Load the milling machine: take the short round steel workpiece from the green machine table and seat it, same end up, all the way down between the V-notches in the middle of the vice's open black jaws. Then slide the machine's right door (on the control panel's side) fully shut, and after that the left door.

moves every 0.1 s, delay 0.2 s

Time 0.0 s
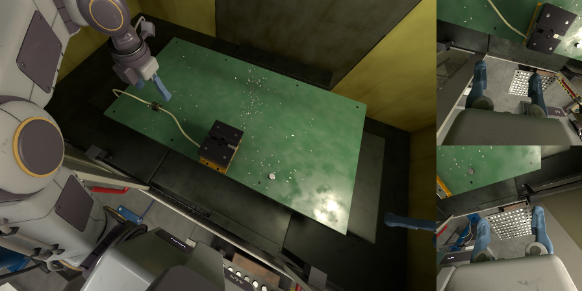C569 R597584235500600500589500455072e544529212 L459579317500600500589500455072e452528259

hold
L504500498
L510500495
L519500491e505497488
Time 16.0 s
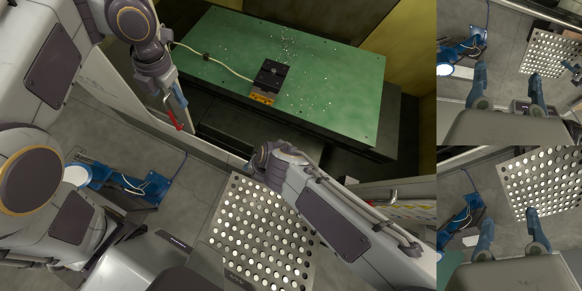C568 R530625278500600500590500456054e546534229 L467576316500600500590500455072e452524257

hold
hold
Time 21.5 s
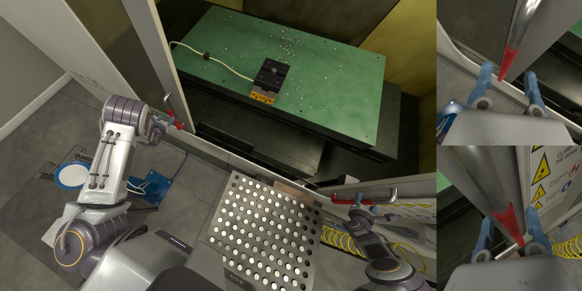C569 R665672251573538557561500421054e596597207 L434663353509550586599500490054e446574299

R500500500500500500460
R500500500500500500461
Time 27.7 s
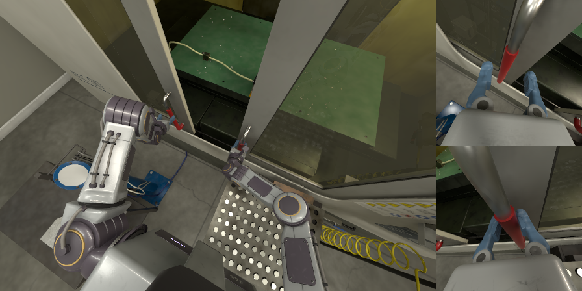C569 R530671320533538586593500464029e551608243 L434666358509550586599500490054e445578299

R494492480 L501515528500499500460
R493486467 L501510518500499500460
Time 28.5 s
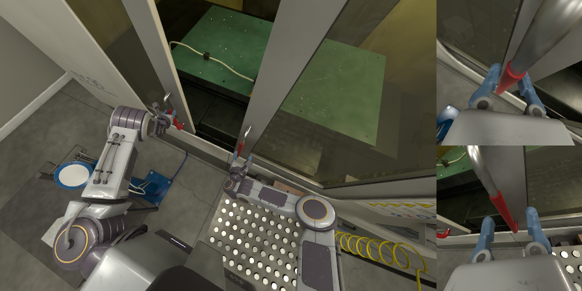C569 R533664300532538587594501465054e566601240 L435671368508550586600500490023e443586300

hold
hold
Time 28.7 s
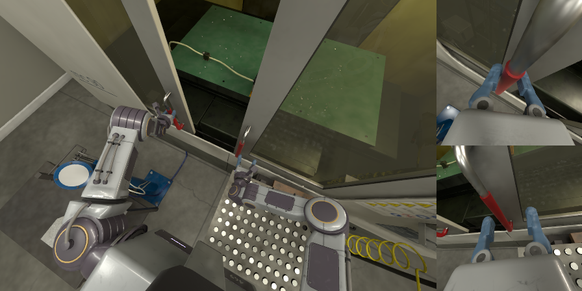C569 R536664296532538587594501465054e568599239 L435671368508550586600500490023e442586300

R501500499
hold
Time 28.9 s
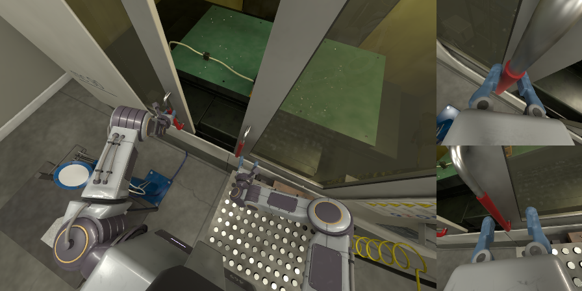C569 R537663296532538587594501465054e569598239 L435671368509550586600500490023e442586300

hold
hold
L500500499
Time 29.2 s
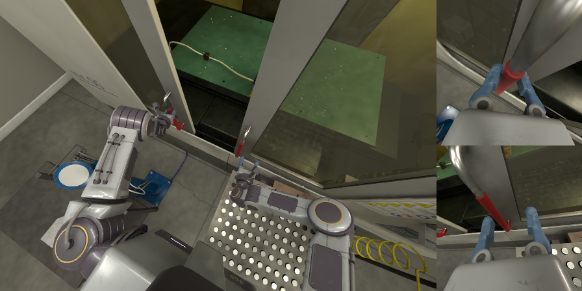C569 R537663296533538587593501465054e569598239 L435671368508550586600500490023e443586300

L502500498500501500500
L505500497
L508500495500502500500
L514500492500503500500
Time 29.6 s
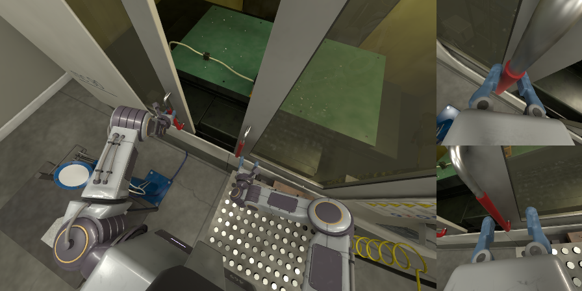C569 R537663296533538587593501465054e569599239 L435671368509550586600500490023e443586300

L521500488500504500500
L531500483500506500500
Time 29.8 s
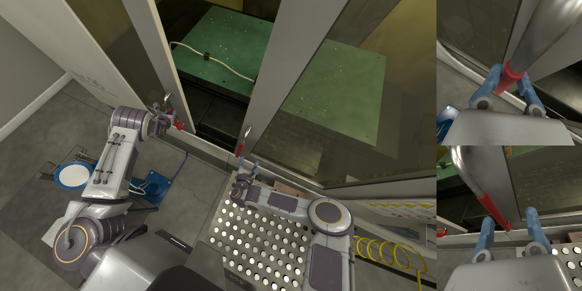C569 R537663296533538587593501465054e569599239 L436671368509550586599500490023e443586300

L539500479499508499500
L545500476499509499500
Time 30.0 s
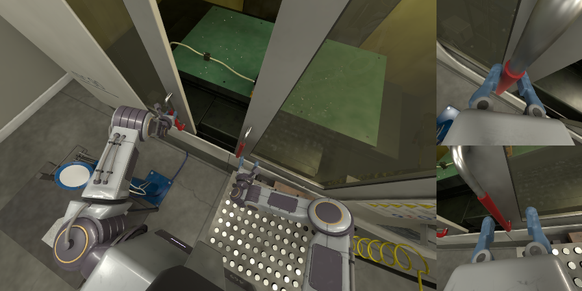C569 R537663296533538587593501464054e569599239 L439671367509550586599501488023e445585299

L549500474499510499500
L553500473499510499500
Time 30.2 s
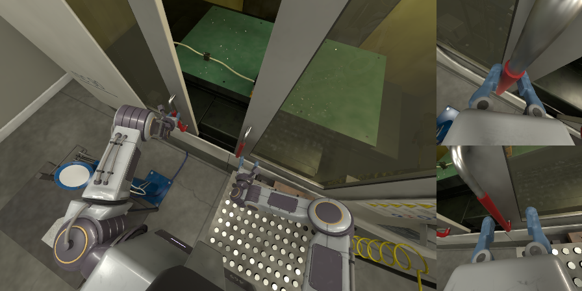C569 R537663296533538587593501464054e569599239 L445671364513550586599501484023e448584299

L556500471499511498500
L557500470499511498500
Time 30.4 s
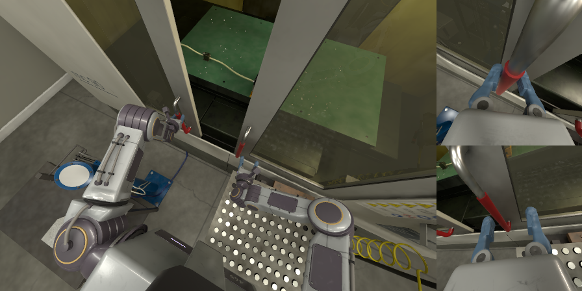C569 R537663296533538587593501464054e569599239 L451671360516550585598502480023e451583299

L558500469500512498500
L558501469499512498500
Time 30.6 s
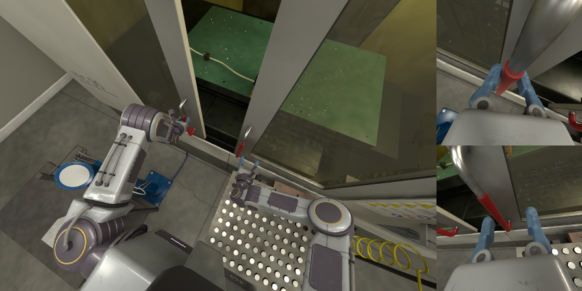C569 R537663296533538587593501464054e569599239 L459671356521550584597502475023e454582298

L558501469499512498500
L558501469499511499500
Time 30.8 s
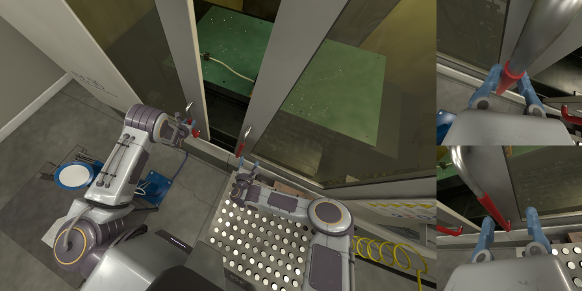C569 R537663296533538587593501464054e569599239 L468671352525550583595502470022e457581297

L558501468499511499500
L558501468499511499500
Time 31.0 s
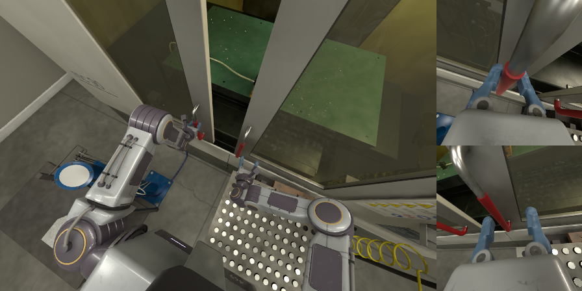C569 R537663296533538587593501464054e569599239 L476671348530550582594502465022e460581296

L558501468498511498500
L555501469498511498500
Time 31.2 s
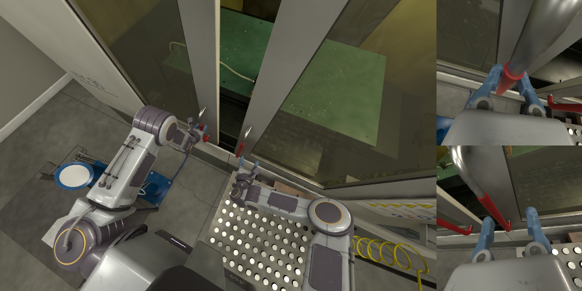C569 R537663296533538587593501464054e569599239 L484671344534550580592502460022e463580294

R502500498 L551501470498510498500
L545501473499509499500
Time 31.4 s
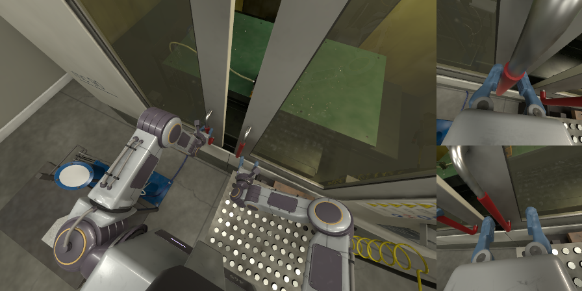C569 R537663296533538587593501464054e569599239 L492671340538550578589502455021e466580293

L540501475499508499500
L533501478499506499500
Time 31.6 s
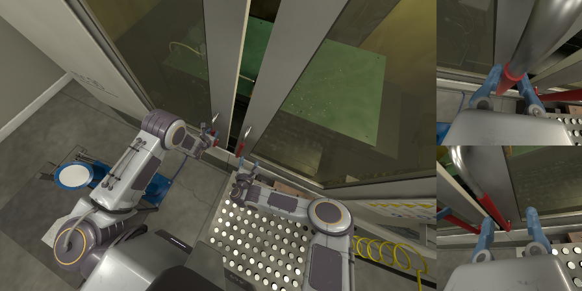C569 R537663296533538587593501464054e569599239 L499671337542550576587502451021e469581292

L527501481498505499500
L522501483
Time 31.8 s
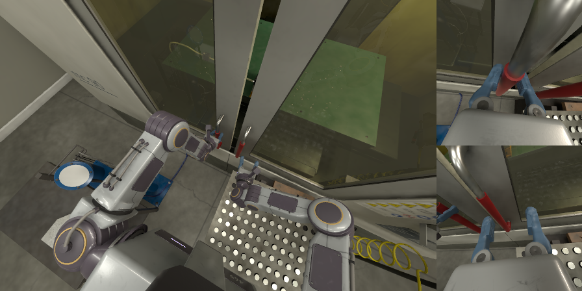C569 R537663296533538587593501464054e569599239 L504671334544549575586502448020e470581291

L517501486
L512501488
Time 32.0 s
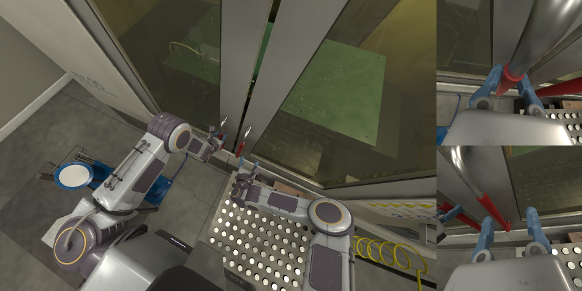C569 R537663296533538587593501464054e569599239 L507671333545550574585502447020e471581290

hold
hold
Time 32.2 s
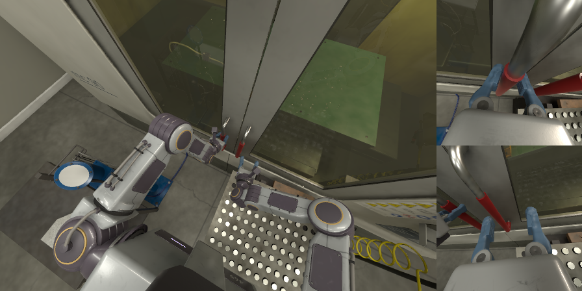C569 R537663296533538587593501464054e569599239 L509671332546550574584502447020e472581290

hold
L501501494499501499534
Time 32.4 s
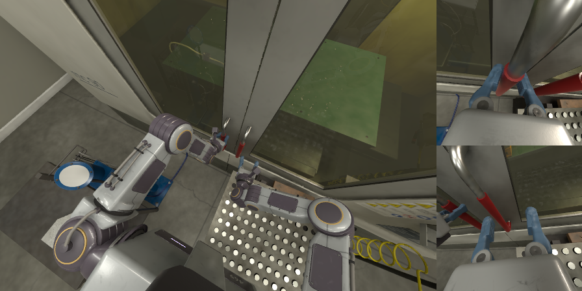C569 R537663296533538587593501465054e569599239 L509671332546550574584502447020e472582290

L497501496
hold
L496500495
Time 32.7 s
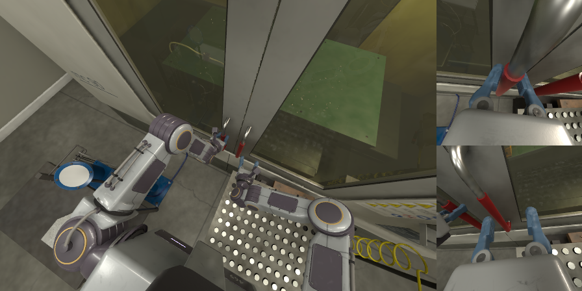C569 R537663296533538587593501464054e569598239 L509671332546549574584501446021e472581290

L494496493
L492491488
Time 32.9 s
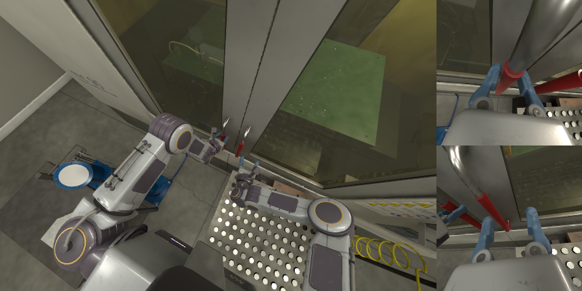C569 R537663295533538587593501465054e569598239 L508672331547550573584501446034e472581290

L486485478
L482480471
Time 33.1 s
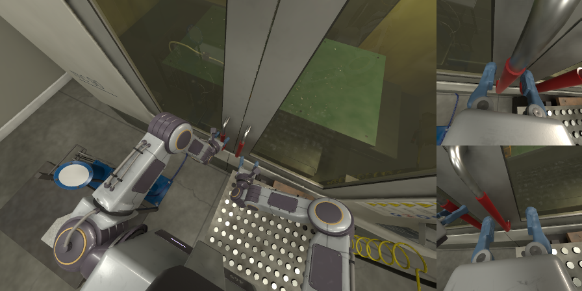C569 R537663296533538587594501465054e569598239 L507670329547550573584501446051e471580290

L479477467
L479477467
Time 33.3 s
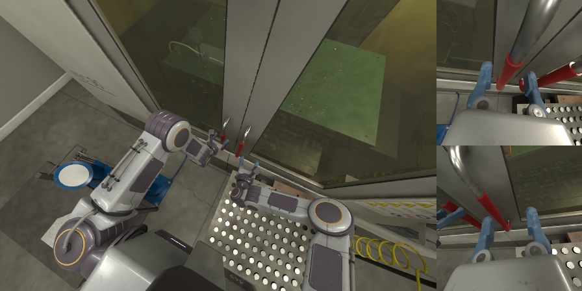C569 R537663296533538587594501465054e569598239 L504667325547550573584500446054e470576291

L482480472
L486485479
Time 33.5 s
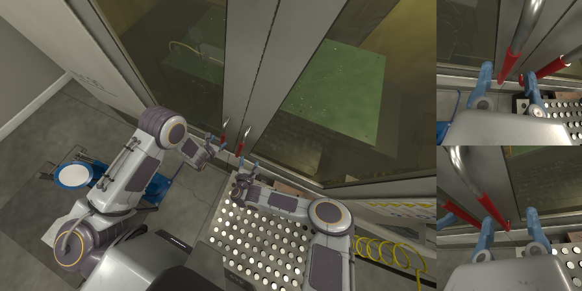C569 R537663296533538587594501465054e569598239 L501664319547550573584500446054e468572291

L492491487
hold
